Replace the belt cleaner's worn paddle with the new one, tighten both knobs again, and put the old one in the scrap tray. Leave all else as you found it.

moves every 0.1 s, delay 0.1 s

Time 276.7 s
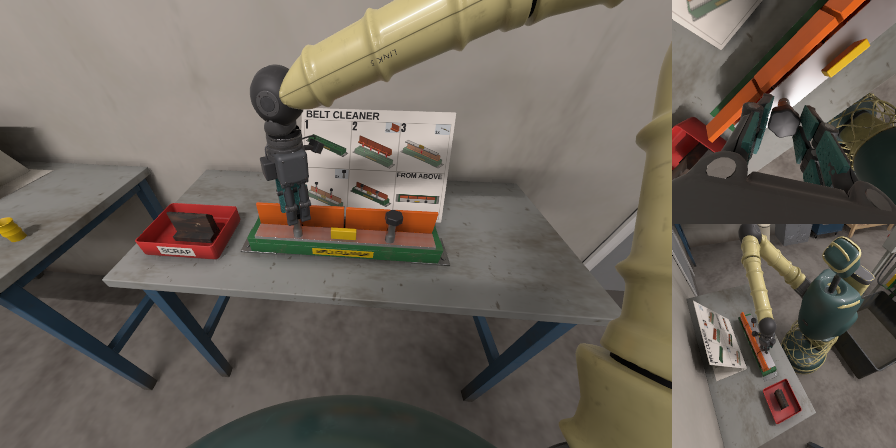C542 R477586357500600500545500411038e584485325

R499499499500513500500
R500499499500516500500
R500499499500515500500
R500499499500510500500
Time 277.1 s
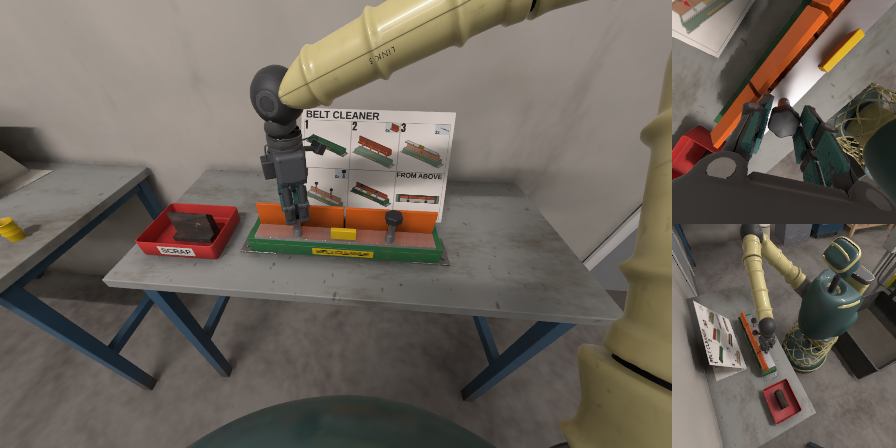C542 R477586357500600500530500405038e582482323

hold
hold
R500500499500508500500
R499500499500513500500
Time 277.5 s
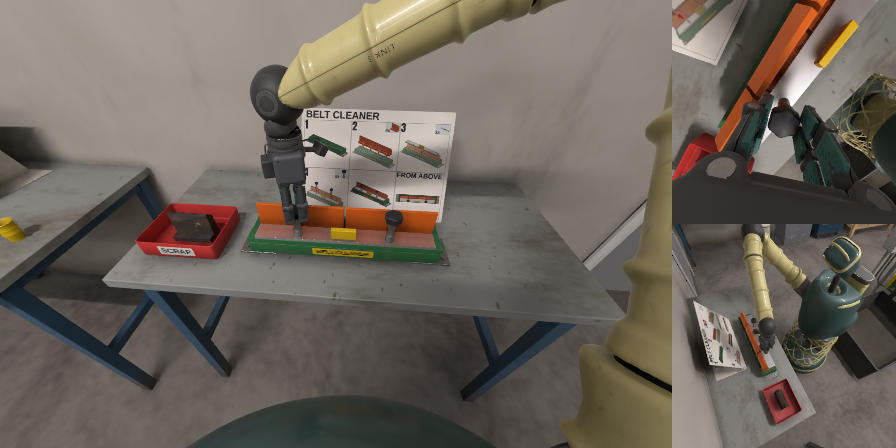C542 R477586357500600500526500403038e582481322

R499500499500516500500
R500500499500515500500
R500500499500510500500
hold
